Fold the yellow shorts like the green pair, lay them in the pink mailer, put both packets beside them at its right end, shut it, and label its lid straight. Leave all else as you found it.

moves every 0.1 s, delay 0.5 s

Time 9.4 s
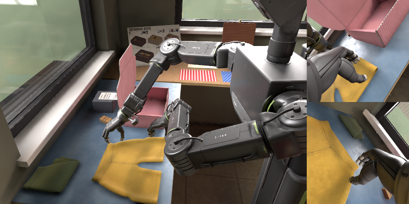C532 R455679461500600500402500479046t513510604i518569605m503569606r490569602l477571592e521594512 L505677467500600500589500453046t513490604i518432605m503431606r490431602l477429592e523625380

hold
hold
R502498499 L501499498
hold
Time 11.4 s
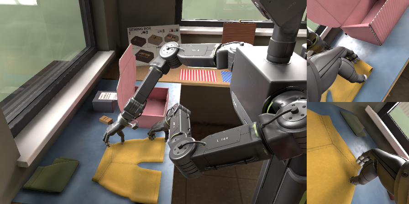C532 R455684460500600500402500479046t513510604i518569605m503569606r490569602l477571592e521598510 L505684469500600500589500454046t513490604i518432605m503431606r490431602l477429592e526629382

L500504499m500500499
Rm500501501
R501502500
hold
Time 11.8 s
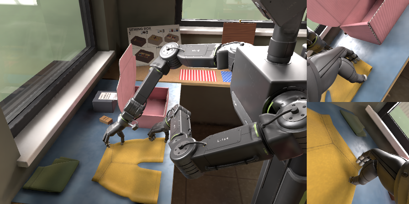C532 R454685460500600500402500479046t513510604i518568605m503568605r490569602l477571592e521598510 L505685469500600500589500454046t513490604i518432605m503431606r490431602l477429592e526630382

hold
R502502499t500505500i500495500m500496500r500495500l500496500 L500503499t500495500i500505500m500504501r500505500l500504500
R503502500 L499502499500500500500
R505502500i500495500m500495500r500495500l500496500 L497502499i500505500m500504500r500505500l500504500
R506502500t500505500i500495500m500496500r500495500l500496500 L497502499t500495500i500505500m500505500r500505500l500504500
R506502500i500495500m500496500r500495500l500496500 L496502498i500505500m500505500r500505500l500504500
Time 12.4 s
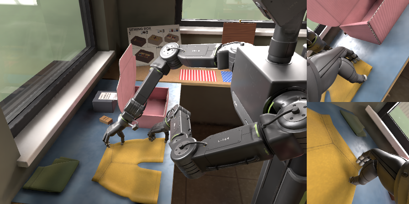C532 R454685460500600500402500479046t513510604i518568605m503568605r490569602l477571592e521599510 L505685469500600500589500454046t513490604i518432605m503431605r490431602l477429592e527630382

R506502500t500504500m500496501r500495500l500496500 L496502498t500495500i500505500r500505500l500504500
R506502500t500504500i500495500m500496501r500495500l500496500 L495502498i500505500m500504500r500505500l500504500
R506502500t500504500m500496500r500495500l500496500 L495502498t500495500i500505500m500504500r500505500l500505500
R506503500t500505500i500495500m500495500r500495500l500496500 L495502499t500495500i500505500m500504501r500505500l500504500
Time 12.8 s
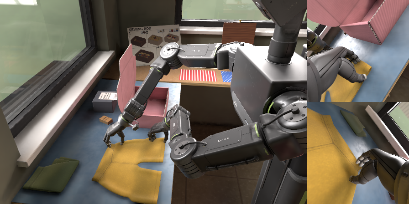C532 R455685460500600500402500479039t512513605i517565605m503565605r490564602l477566592e521599510 L505685469500600500588500453040t512488604i518436605m504435605r490436602l477434592e527630382

R506502500t501505500i500495500m500495500r500495500l500495500 L495502499t500495500i500505500m500504501r500505500l500505500
R505502500t501505500i500495500m500496500r500495500l500495500 Lt500494500i500505500m500504500r500505500l500505500
R504503500t501505500i500495500m500495500r500495500l500495500 Lt500494500i500505500m500505500r500505500l500505500
Rt500505500i500495500m500495500r500494500l500494500 Lt500494500i500505500m500505500r500505500l500506500
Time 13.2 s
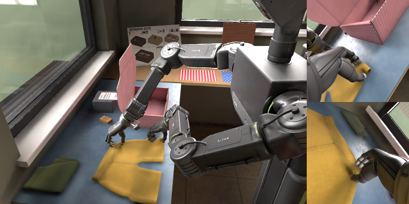C532 R456685460500600500402500479030t512518605i517561605m503560605r490558602l477561592e522599511 L504685469500600500589500453032t512486604i518442605m504440605r490442602l477439592e526630382

Rt500505500i500494500r500494500l500494500 Lt500493500i500506500r500505500l500506500
R502502500t500506500i500494500m500495500r500494500l500494500 Lt500492500i500506500m500505500r500505500l500506500
Rt500507499i500494499m500495500r500494500l500494500 Lt501492499i500506499m500505500r500506500l500506500
Rt500507499i500493499m500495500r500494500l500494500 Lt501492499i500507499m500505500r500506500l500506500
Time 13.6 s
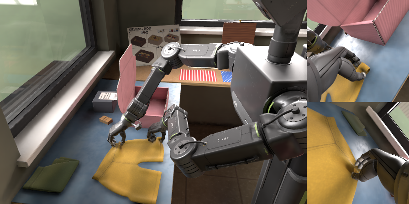C532 R458685461500600500402500479020t512523605i517557605m503555605r490551602l477555592e522599512 L502685469500600500589500453024t512483605i518448605m504445605r490449602l477445592e526629383

Rt500507499i500494500m500495500r500495499l500494500 L500502499t501492500i500506499m500505500r500506500l500506500
Rt500506499i500495500m500495500l501495500 Li500505499m500505500r500505499l501505500
Rt500502499i500494500m500495500 Lt500498500m500505500
R501503500i500493499m500494500 Li500503499m500506499
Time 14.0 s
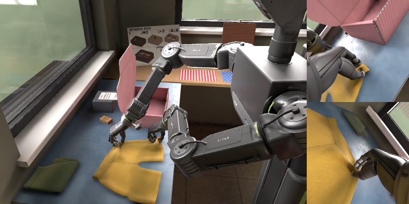C532 R458685461500600500402500479011t512527605i517552606m503550605r490544603l477548592e522599512 L502685469500600500589500453013t512478605i518454606m504451605r490455603l477452592e526629383

Ri500492498m500494499 Lm500507499
Rt500507499i500496499m500499499 Lt501490498i499503499m500502499
Rt500513497i500496499m501499499 Lt501484496i499505498m500502498
Rt501517495i499494497m501498498 Lt501482495i499506497
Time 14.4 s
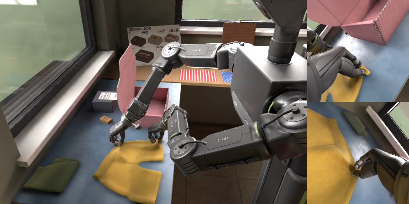C532 R458685461500600500402500479005t513529606i517547606m503545606r489539602l477541592e522599512 L502685469500600500589500453005t512474606i518459605m504455606r489460603l477459592e526629383

Rt501517495i499493497m500496498 Lm500503498
hold
hold
R501502499t501518494i500491497 L500500499t502483494i499509496m501504498
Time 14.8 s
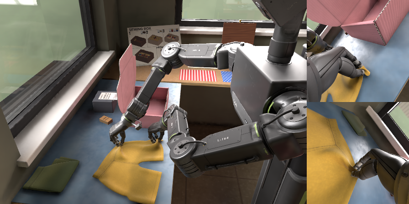C532 R458685461500600500402500479003t513526606i518543606m503542605r489539602l477540592e522599512 L502685469500600500589500453003t512474605i518460605m503458606r489462602l477460592e526629383

R501500499501500500500t502525490i499487495m501494497 L500497498501500500500t503476491i498513495m501506497e502504496
R501497499502500500500t502527489i499486494m501493497 L500493498503500500500t503474490i497514494m501507497
R501494498503500501500 L501488497504500499500
R501491497504500501500 L501483496505500499500t502475489
R501488496505500501500i500486494 L501478494506500499500t502474489i497515493m501507497
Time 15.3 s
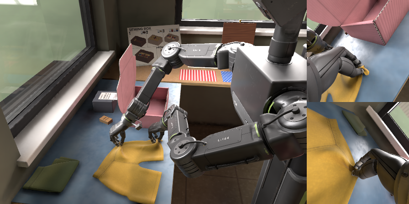C532 R458685461500600500402500479002t513528605i517543606m503543605r489539602l477540592e522599512 L502685469500600500588500453002t512472605i518459605m503457605r489461602l477460592e526629383

R500486493506500500500 L499474490507500499500
R499484491506500500500 L498470487507500499500
R498483488507500500500t503527489 L497468482508500499500
R498482485508500500500 L497467478509500499500
